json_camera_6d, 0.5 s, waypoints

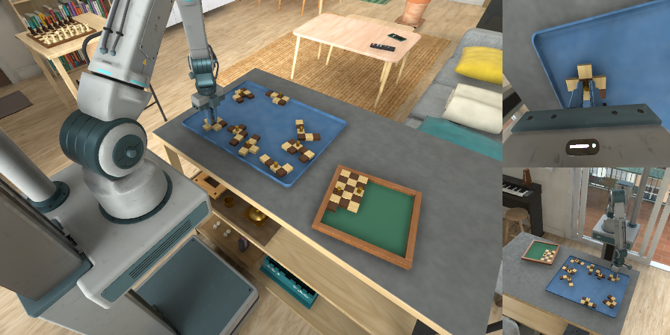R -146 -178 978, 3 67 74, 73 -52 44, 11. Base. Camera 637, -3 -67 -74
{"arm": {"position": [-0.146, -0.178, 0.978], "rotation": [-0.685, -0.528, 0.502, 0.728, -0.523, 0.443], "gripper": 0.011}, "base": [0.000, 0.000, 0.000]}

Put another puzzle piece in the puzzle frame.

{"arm": {"position": [-0.146, -0.189, 0.966], "rotation": [-0.685, -0.528, 0.502, 0.728, -0.523, 0.443], "gripper": 0.000}, "base": [0.000, 0.000, 0.000]}
